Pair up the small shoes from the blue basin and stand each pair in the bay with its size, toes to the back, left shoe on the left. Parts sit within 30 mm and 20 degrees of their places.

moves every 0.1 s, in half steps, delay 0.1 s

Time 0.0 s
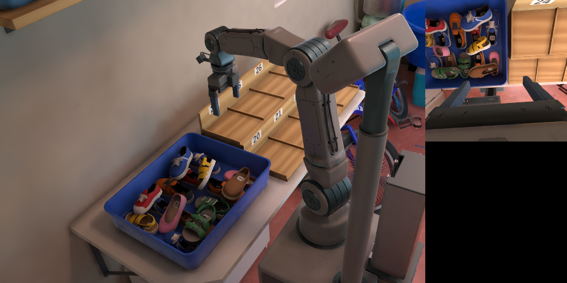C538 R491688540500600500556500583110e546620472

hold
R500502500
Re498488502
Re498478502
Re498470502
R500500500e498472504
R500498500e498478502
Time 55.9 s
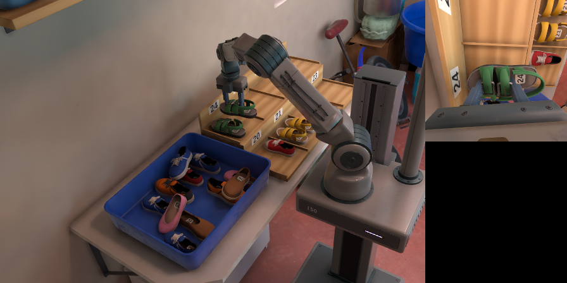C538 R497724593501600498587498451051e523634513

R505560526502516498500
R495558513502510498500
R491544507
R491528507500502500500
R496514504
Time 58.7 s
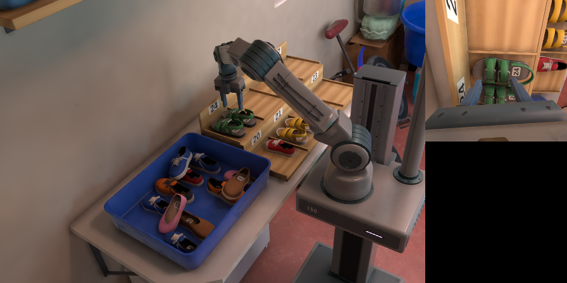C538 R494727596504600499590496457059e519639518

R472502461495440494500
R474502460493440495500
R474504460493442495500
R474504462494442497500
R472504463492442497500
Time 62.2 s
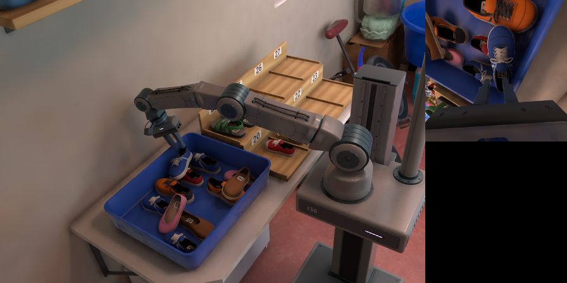C538 R441744560537592492410538523025e498678528

R521538494
R518540494
R512534495
R508522497
R506512499
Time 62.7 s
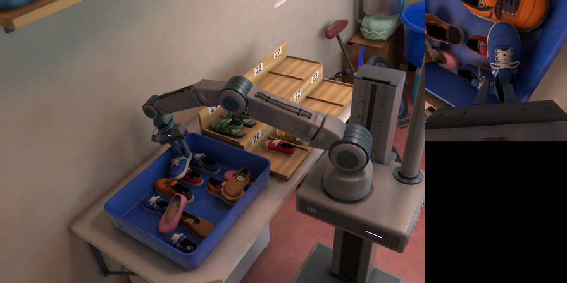C538 R445753559534594490409535522025e501671528

R502508500
hold
hold
R500498500500500500475
hold
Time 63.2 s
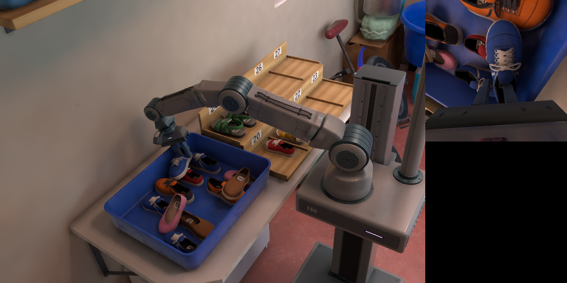C538 R446755559534594491409535522025e501672528

hold
hold
R500498500
R500482500
R500462500
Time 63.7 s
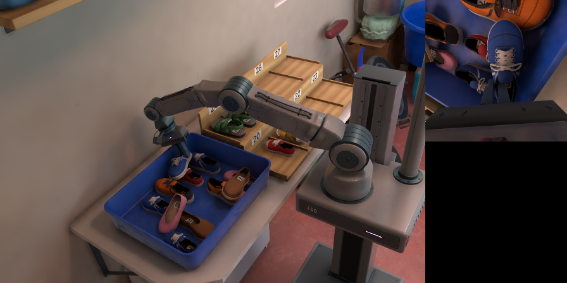C538 R446755559534594490409535522007e500672528

R500442500
R500432500
R500434500
R502446500
R502468500
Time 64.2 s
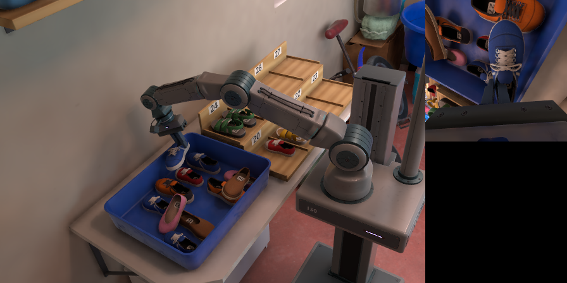C538 R446740559534594491409535522007e503665527

hold
hold
hold
R502482500502506502500
R506464501504514502500
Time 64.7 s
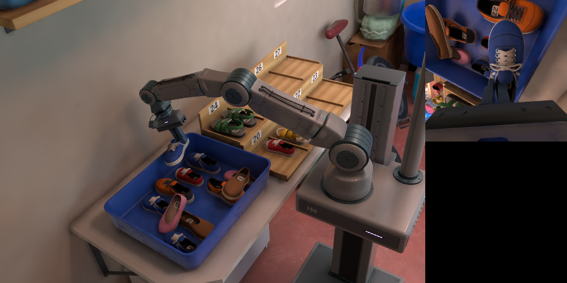C538 R446737559534594491409535523007e503665527

R517448508506520503500
R531446513506524503500
R548450519506528503500
R563460524508530503500
R577472531511536505500e555426485
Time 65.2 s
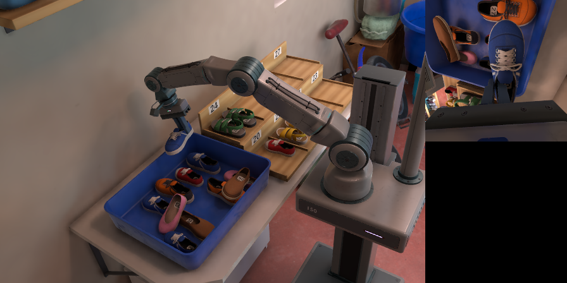C538 R452726561530595490414531541007e510653526

R588482535511540505500
R598490540511546505500
R601496546511550505500
R601498550511552507500
R598498555511554507500
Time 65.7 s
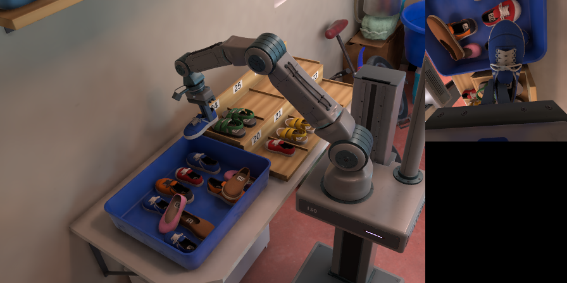C538 R475722571521597489436522573007e526636524

R594500559509554505500
R591500563507554505500
R587500568507552505500
R585498570505552506500
R584498574505554506500
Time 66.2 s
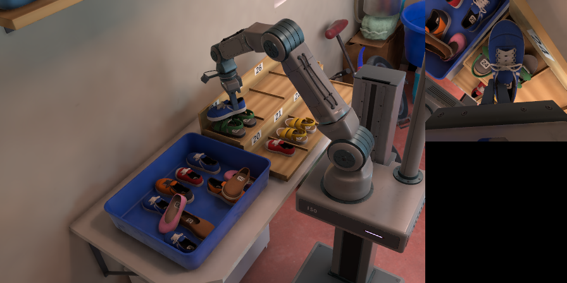C538 R500722587510599489477513597007e538629526

R582500580503554508500
R581502586503554508500
R579502589501552506500
R572512581500546504500
R563524572500540504500
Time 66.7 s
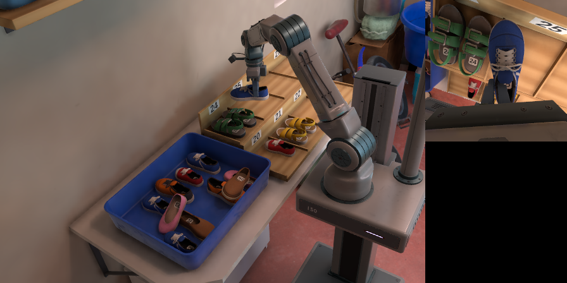C538 R521722609499599489525511596007e543631537

R545538552498534504500
R527546533498528504500
R508552519500518502500
R495550511500512502500
R489540507500506500500
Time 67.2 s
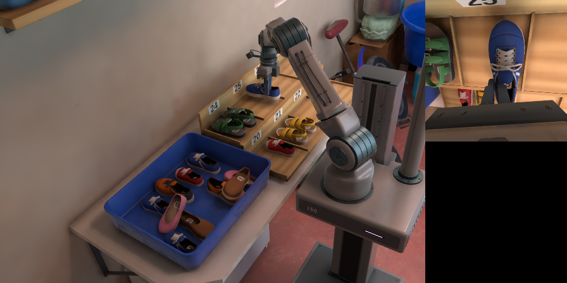C538 R531732621493599489551513585007e544638548

R489526507
R492512503
hold
hold
R500502500500500500515
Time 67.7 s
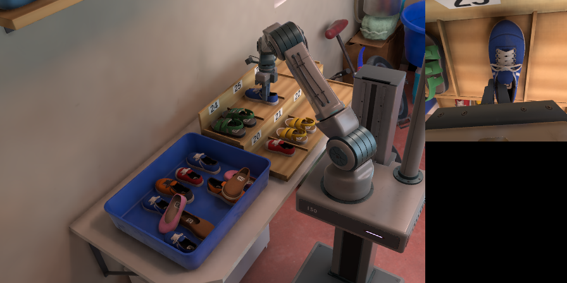C538 R529739623492599489553513584007e543641551

hold
hold
hold
R500490500
R502474502
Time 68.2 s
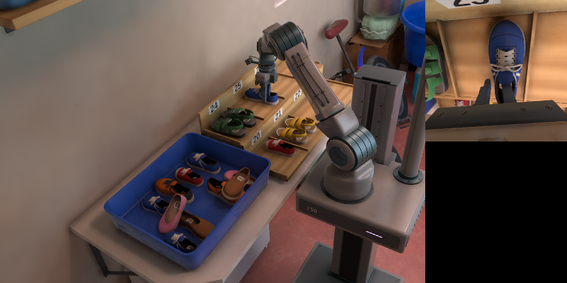C538 R529739623492599489553513584022e542642551

R503456506
R505442508
R498444498
R480458480
R460478460502500500500
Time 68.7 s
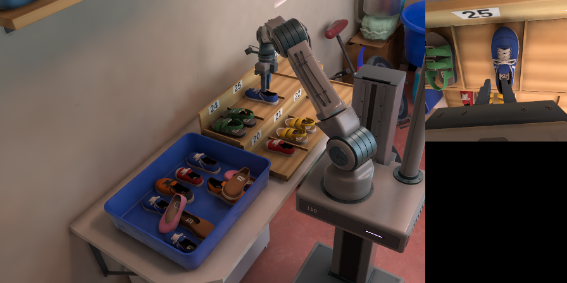C538 R529727623492599489553513584022e544638548

R442492443502502500500
R431500430502502498540
R424504425502502498540
R422506423502502500536
R424506425502502500500
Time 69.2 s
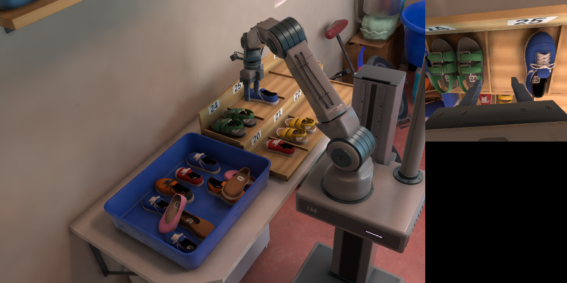C538 R512726607493599491555511583064e540632536

R426504425502500498500
R426504423502500498500
R426506423502502498500
R426506423502502500500
R424504423502502500500
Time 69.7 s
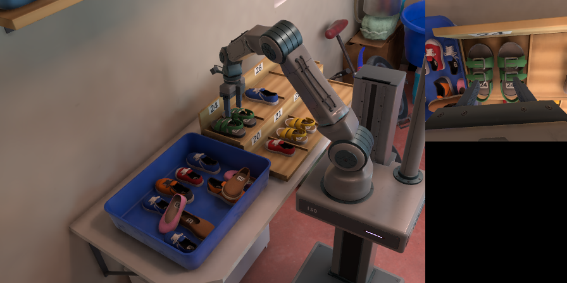C538 R493727587495600494556508582069e535629523

R424504423504502498500
R424506423
R426508423
R426512425502502500500
R426518427504502500500
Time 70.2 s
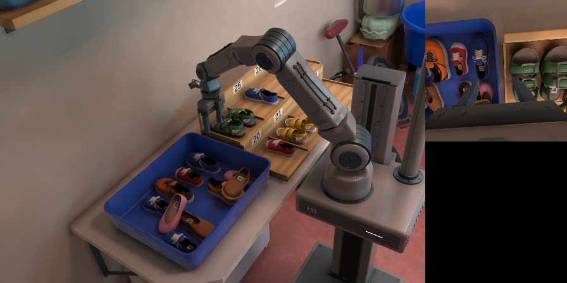C538 R473729566496600496557506582069e529629512

R429524431
R435528436502500498500
R442532443502502498500
R449540449
R457548456
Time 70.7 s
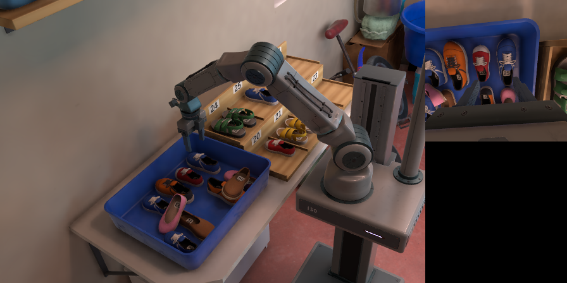C538 R456736549497600499558503581069e520635504

R464558465502500500500
R471562475
R478566480502502500500
R489560489
R496548496
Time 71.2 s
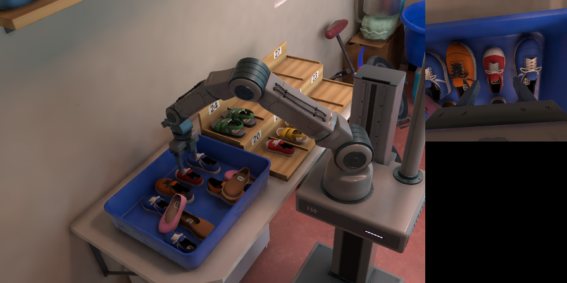C538 R448752542498600500559501581069e511643501

R500530500
hold
hold
hold
hold
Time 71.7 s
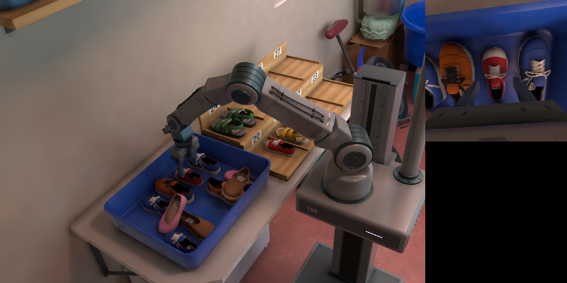C538 R448757542498600500559501580069e508647501

R502516496502502498500
R503532492502504496500
R503542494500504496500
R502542498
R500536502
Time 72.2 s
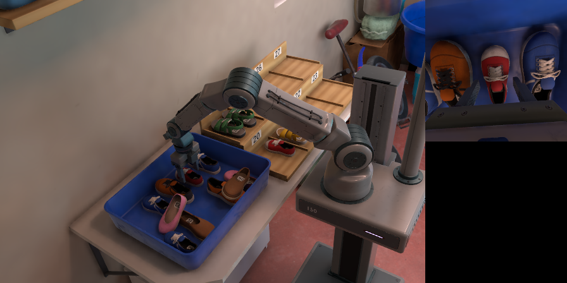C538 R448764540500600500561500579069e505650501

R500528500
R500514500
hold
hold
R500500500500500500460
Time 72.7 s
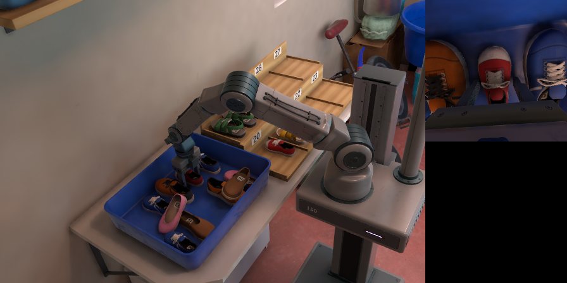C538 R448769541500600500561500579069e503653502

R500500500500500500460
R502500500500500500460
R502500500500500500490
R500492500500500500490
R500480500500500500490
R500464500
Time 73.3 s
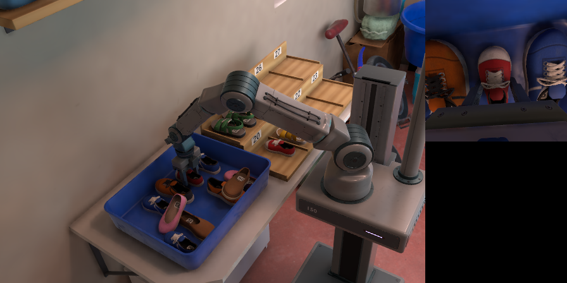C538 R448768541500600500561500579054e503653502

R500450500
R500446500
R500452500
R500466500
hold
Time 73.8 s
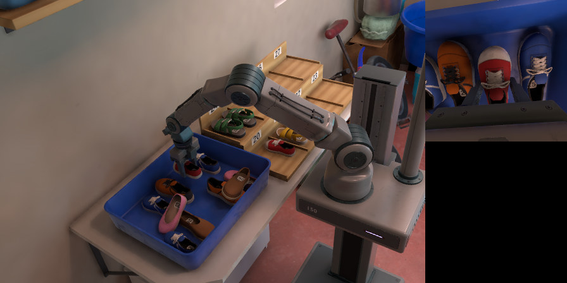C538 R448757541500600500561500579054e508647500

hold
hold
hold
R504480500
R508462501
